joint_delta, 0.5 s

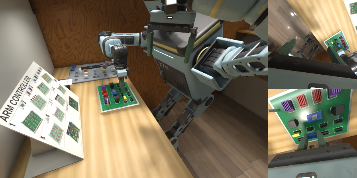R joints 122 27 -90 120 -88 91 -76, 395 -73 884, -1 -1 -100, -19 -98 1, 30. L joints 162 52 -85 114 -49 112 -78, 354 242 1159, 0 0 -100, 52 -86 0, 110. Torso joints 353. Base. Camera 630 556 1293, -38 -75 -54, -89 45 0

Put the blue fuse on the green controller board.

R478487484494466484476491
